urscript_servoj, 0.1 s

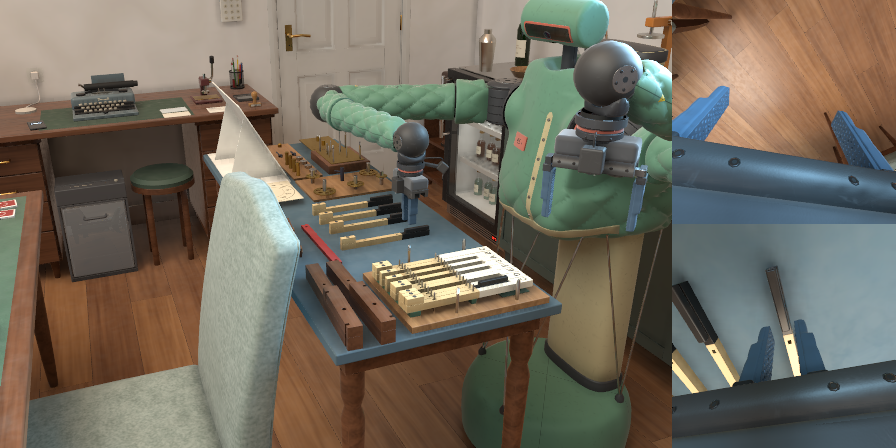R joints 90 28 -88 127 -90 91 -82, 536 39 878, 0 0 -100, 0 100 0, 23. L joints 147 83 -120 91 97 -116 48, 597 752 1165, 0 0 -100, -64 77 0, 110. Torso joints 528. Camera 1268 1499 1557, -31 -86 -39, -94 35 -2
servoj([1.5694, 0.4900, -1.5415, 2.2094, -1.5637, 1.5927, -1.4250]) # right
rq_move(201) # right
servoj([2.5658, 1.4406, -2.0920, 1.5895, 1.6942, -2.0241, 0.8412]) # left
rq_move(0) # left
set_torso([0.528])

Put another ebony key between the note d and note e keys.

servoj([1.5524, 0.4905, -1.5573, 2.2094, -1.5892, 1.5830, -1.4257]) # right
servoj([2.5631, 1.4446, -2.0942, 1.5935, 1.6920, -2.0194, 0.8415]) # left
set_torso([0.532])
